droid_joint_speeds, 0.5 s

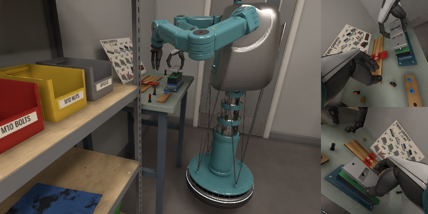R joints 96 11 -104 128 52 -102 126, 361 -23 977, 0 -2 -100, 99 -16 0, 51, tips 15 12 124, 24 78 125, 6 78 125. L joints 68 50 -62 112 81 -66 -10, 455 147 1004, 0 2 -100, -42 91 2, 21, tips 15 -29 125, 23 -64 126, 6 -65 126. Torso joints 340. Base. Camera 294 1220 1210, 11 -92 -37, -99 -13 3

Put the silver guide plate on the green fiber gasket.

[-0.01, -0.01, -0.01, -0.01, -0.01, 0.00, 0.01, 0.63, 0.000, 0.000, 0.000, 0.000, 0.000, 0.000, 0.000, 0.000, 0.000, 0.00, 0.00, 0.00, 0.00, 0.00, 0.00, 0.00, 0.78, 0.000, 0.000, 0.000, 0.000, 0.000, 0.000, 0.000, 0.000, 0.000, 0.000, 0.000, 0.000, 0.000]
